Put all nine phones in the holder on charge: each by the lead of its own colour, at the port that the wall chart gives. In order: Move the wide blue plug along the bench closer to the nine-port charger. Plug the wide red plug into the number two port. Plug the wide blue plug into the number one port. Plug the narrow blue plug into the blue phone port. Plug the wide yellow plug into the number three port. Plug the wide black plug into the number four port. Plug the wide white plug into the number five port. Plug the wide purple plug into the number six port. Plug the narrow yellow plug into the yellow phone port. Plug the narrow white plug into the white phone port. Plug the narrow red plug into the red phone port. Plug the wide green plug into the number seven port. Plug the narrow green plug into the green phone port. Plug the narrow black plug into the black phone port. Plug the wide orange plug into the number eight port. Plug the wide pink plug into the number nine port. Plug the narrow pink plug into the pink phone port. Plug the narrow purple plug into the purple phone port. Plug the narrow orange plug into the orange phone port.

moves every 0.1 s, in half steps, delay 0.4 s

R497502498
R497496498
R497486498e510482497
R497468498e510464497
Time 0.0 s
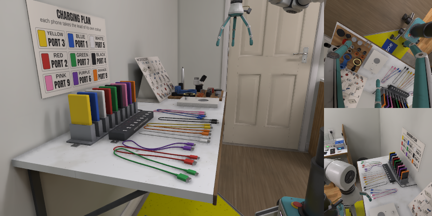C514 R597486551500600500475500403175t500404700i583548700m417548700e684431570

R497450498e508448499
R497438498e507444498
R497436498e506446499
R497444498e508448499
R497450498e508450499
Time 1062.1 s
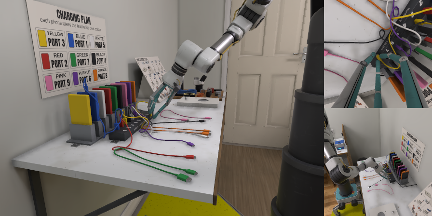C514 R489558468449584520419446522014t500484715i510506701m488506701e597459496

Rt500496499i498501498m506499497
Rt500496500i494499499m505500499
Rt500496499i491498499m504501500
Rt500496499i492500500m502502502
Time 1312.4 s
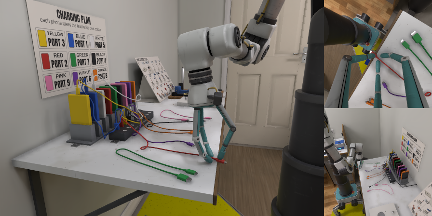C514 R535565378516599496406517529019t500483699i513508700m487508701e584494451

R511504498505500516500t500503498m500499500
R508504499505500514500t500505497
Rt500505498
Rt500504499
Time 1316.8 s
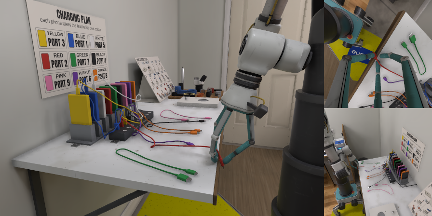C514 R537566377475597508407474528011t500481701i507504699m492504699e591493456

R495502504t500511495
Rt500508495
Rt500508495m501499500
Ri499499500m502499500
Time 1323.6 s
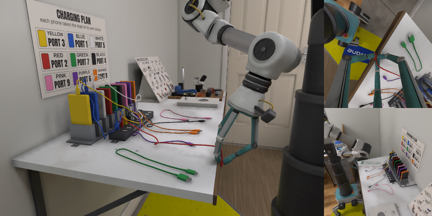C514 R538566377467594511410465527003t500484698i504500699m496500699e535464450

R507498500t500509497i486494494m514494494e484486488
R504494501t500510497i485493493m515493493e478480486
R503492500t500511496i483492492m517492492e481482488
R503490500t500512496i482491492m518491492e486486495
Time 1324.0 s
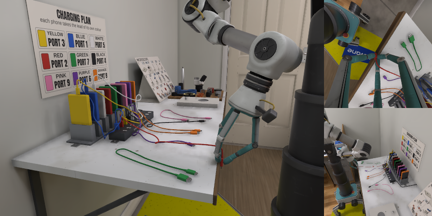C514 R539566377467594511410465527003t500484699i504501699m496501699e535465449

R504488501t500513496i481491491m519490491e498494503
R502484501t500513495i480490490m520490490e504500511
R500482503t500515495i478489489m522489489e510504517
R498480503i477488489m523488489e513504520
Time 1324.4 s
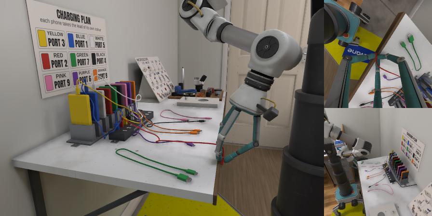C514 R539564377467594511410465527002t500485698i504501699m496501699e532462447

R498478503t500516495i476488488m524487488e513504520
R498478503t500517494i474487487m525487487e514504518
R499484502t500518493i473486486m527486486
Rt500519493i472485485m528485485
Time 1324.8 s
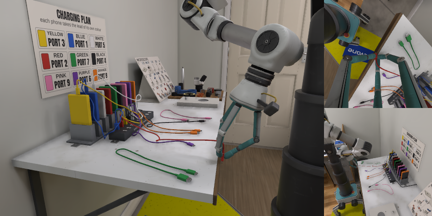C514 R538561377467594511410465527002t500485698i504501699m497501699e533463450

Rt500520492i471485484m529485484
Rt500521492i470484483m530484483
Rt500522491i468483482m531483482
R500500503t500523491i467483481m532482481
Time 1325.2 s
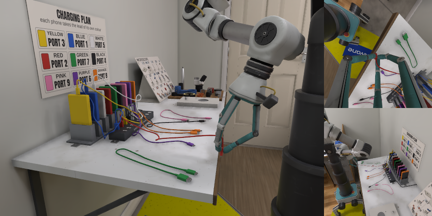C514 R538558377467594511410465527001t500486698i504501699m497501699e535463452

R486490512502494501500t500524491i466482480m534482480e508496523
R465476526502486501500t500525490i465481479m535481479e518488549
R450464537503480502500i464480478m536480478e529484569
R442458544504476501500t500526489i463480477m537480477e534480575
R442458544504474501500t500528488i462479476m538479476e538480573
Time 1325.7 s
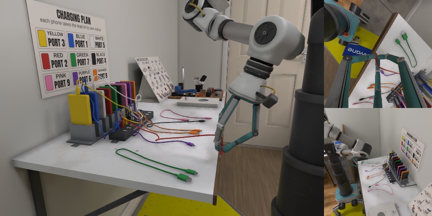C514 R536557378467594511410465525001t500487697i504501699m497501699e536463453

R442458544506474502500i461479475m539478475e540482570
R437454551506470502500t500529487i460478474m540478474e536470569
R432450557508466503500
R426446562508460503500
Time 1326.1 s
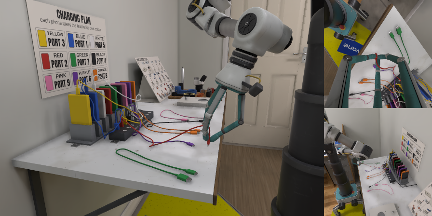C514 R526550385465594508407465511000t500487697i504501699m497501699e542460466

R427444565508458503500t500528488
R428444566509458502500e515414566
R427444568509458502500e524416565
R427446568509458502500
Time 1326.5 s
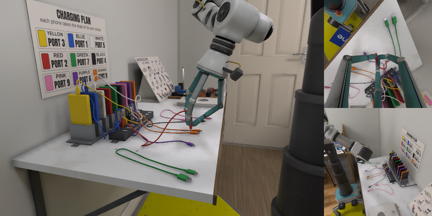C514 R516542393463593505407464494000t500487697i504501699m497501699e546452478

R427444568509456502500
R427446568509456502500
R425448567507458500500e514404535
R425454567507460500500e513408530
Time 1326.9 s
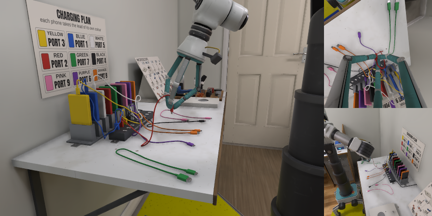C514 R503532404462592500412464468000t500487697i504501699m497501699e550437489

R427458565507460500500e515424524
R428464563509462502500e517452518
R428466563508462503500
R429470562507462500500
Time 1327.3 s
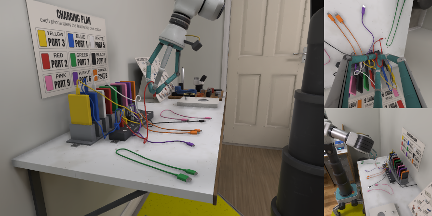C514 R490523415462592495423466446000t500487697i504501699m497501699e553421496

R426470562507462500500
R425472561509464502500e492456497
R427474561508464503500e491474496
R427478558506466502500
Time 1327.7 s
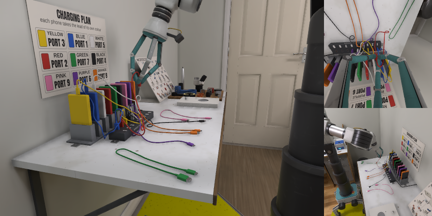C514 R477517426463592490438468428000t500487697i504501699m497501699e556413499

R429486552506470502500
R427490541504478501500
R432498531504484501500
R434504525504488501500
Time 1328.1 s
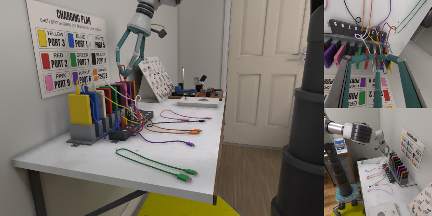C514 R462512437465593486458471414000t500487697i504501699m497501699e555407499

R436508525e452500467
R442516521502494501500e454506465
R450522517502494501500
R468532513
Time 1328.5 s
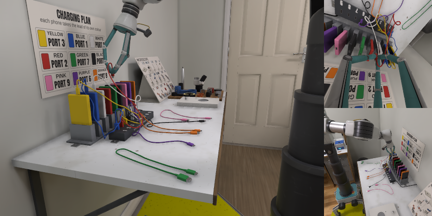C514 R451511442467593485466473410000t500487697i504501699m497501699e549404495

R484536508
R498530503
hold
R503506502
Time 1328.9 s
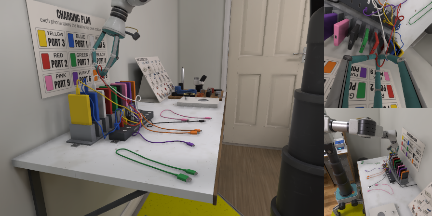C514 R441516445467593484470474408000t500487697i504501699m497501699e542405490

hold
hold
R504506501501500498500
R504508501501498496500
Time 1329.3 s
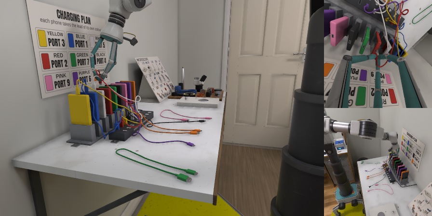C514 R441518445467593484470474408000t500487697i504501699m497501699e541408489

R506512502502498494500
R504510501502498494500
R504508501501500496500
hold
hold
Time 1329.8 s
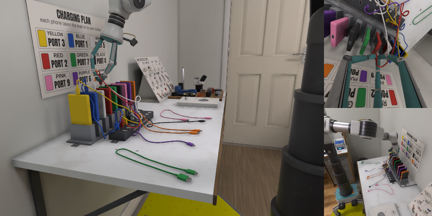C514 R441520445469594485470475408000t500487697i504501699m497501699e540408488

hold
hold
R504504501
R504508501
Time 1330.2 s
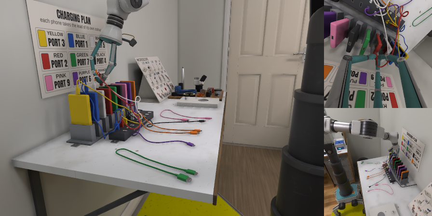C514 R441520445471594485469476408000t500487697i504501699m497501699e539408487

R504510501
R503510502
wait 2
R503508502500494497500
R502510504498488496500
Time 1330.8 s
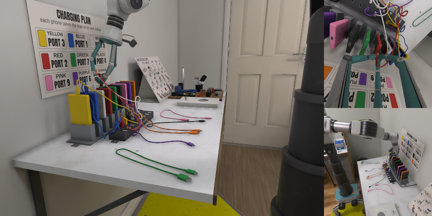C514 R441521445471594485469476408000t500487697i504501699m497501699e539409487

R500510503498486493500
R502512504496488495500
R503512502496498499500e493506492
R508512503497508508500
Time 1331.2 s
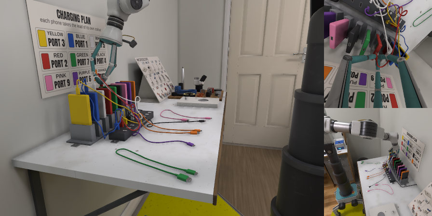C514 R441522445471595484471476407000t500488697i504501699m497501699e539409487

R510512500502518511500
R511512496507522510500
R508510493509522504500
R502510494507516498500
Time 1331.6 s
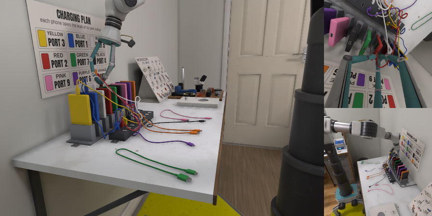C514 R441522446474595481475474407000t500488696i504502699m497502699e539409487

R501510498502504494500
R502510504498492493500
R505508504495488496500
R505508504494488498500
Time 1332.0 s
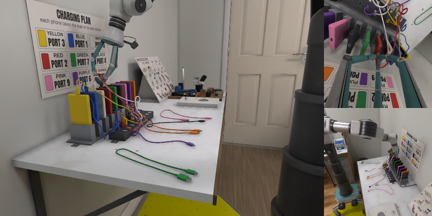C514 R441522445467594488465477409000t500488696i504502699m497502699e539408487

hold
hold
hold
hold
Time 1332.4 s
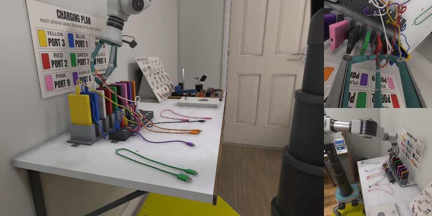C514 R441522445470594486468476408000t500489696i504502699m497502699e539408487

hold
R504506501
R504504501
R504502501
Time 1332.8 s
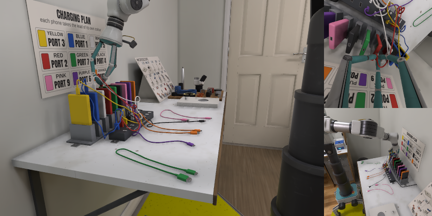C514 R441522445471594485469476408000t500489696i504502699m497502699e539409487

R503498500
R503496500e493494492
R503496500
R503496500
hold
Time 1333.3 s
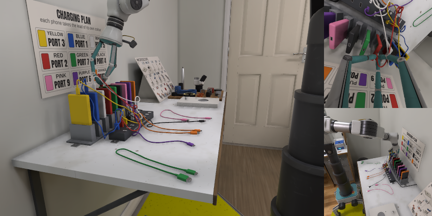C514 R441522445471594485469476408000t500488696i504502699m497502699e539408487

hold
R504502501
R504506501
R504508501
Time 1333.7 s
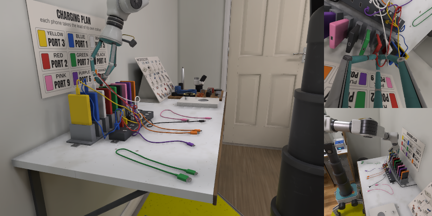C514 R441521445471594485469476408000t500488696i504502699m497502699e539407487

R504510501
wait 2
R503508502501494498500
R500508503500490497500
R500510503498488496500
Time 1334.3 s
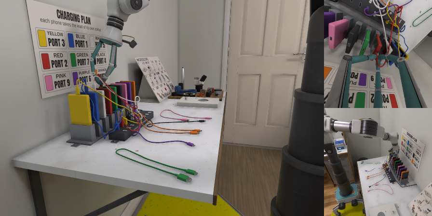C514 R441522445471594485469476408000t500488696i504502699m497502699e539408487

R502512504496492495500
R505512504497500500500
R509512502499508504500
R511512498501514508500
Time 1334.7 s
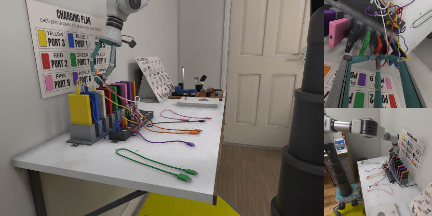C514 R441522445472595483473476407000t500489696i503502699m497502699e538408486

R511512496504518508500
R508512496505516504500e497518498
R505510496504512498500e495518494
R504510501501502496500e493518492
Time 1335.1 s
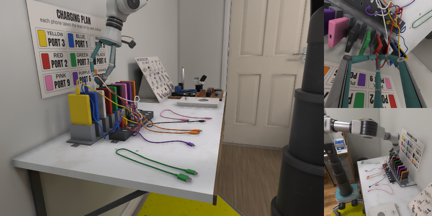C514 R441522445470594484470475408000t500489696i503502699m497502699e539408487

R503510502499494494500
R504510505498490496500
R505510504497492498500
hold
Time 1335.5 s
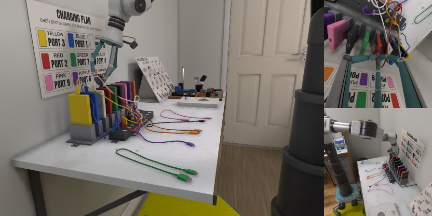C514 R441522445469594488465477409000t500489696i503502699m497502699e539410487

R506510502497498500500
hold
hold
hold
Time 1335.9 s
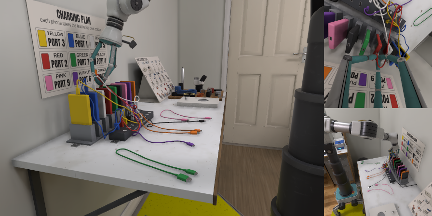C514 R441522445470594485469476408000t500489696i503502699m497502699e539410487

R504512505500496497500
R504514508499490494500
R504516508498488493500
R504516505495490494500
R506516505496500499500
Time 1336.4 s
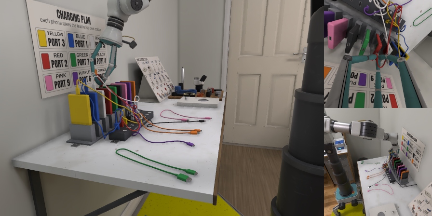C514 R441522445470594485470475408000t500489696i503502699m497502699e539410487

R510516503498508506500
R514516501503514510500
R515516496507518510500
R511516496509516504500e487498490
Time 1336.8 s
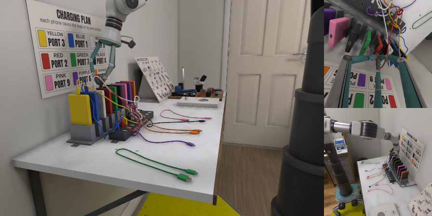C514 R441522446474595481474475407000t500490695i503503699m497503699e538411486

R506516495507512498500e479500482
R503516500503502492500
R505514504499494492500
R505516506495490494500
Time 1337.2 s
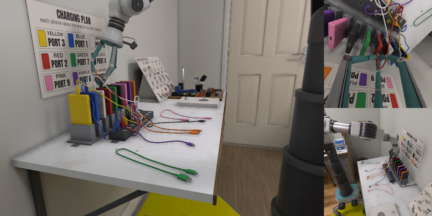C514 R441522446467593486468475409000t500490695i503503699m497503699e540410488

R506514505494492498500
hold
hold
hold
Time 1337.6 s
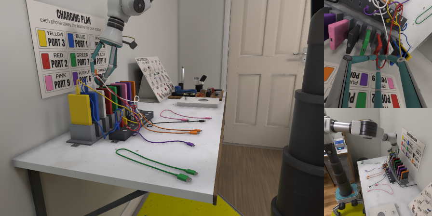C514 R441522445470594488467478408000t500490695i503503699m497503699e538409486

hold
hold
hold
hold
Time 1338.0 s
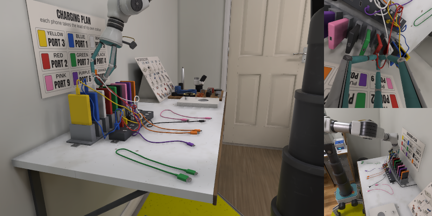C514 R441522446470594485469475408000t500490695i503503699m497503699e539410487

hold
hold
hold
hold
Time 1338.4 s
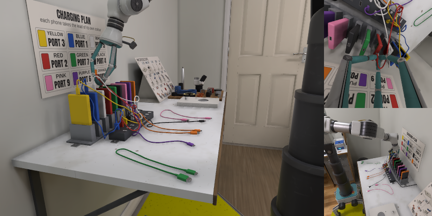C514 R441523446470594485469475408000t500490695i503503699m497503699e539410487

hold
R506510502
R506506502
R506504502
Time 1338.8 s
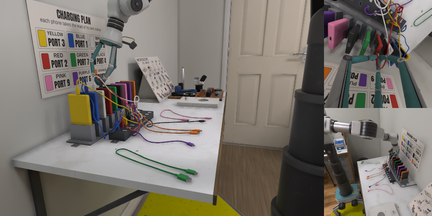C514 R441523446470594485469476408000t500491694i503503699m497503700e539410487

R504500501t500524491
R504500501
R504498501
R504496501
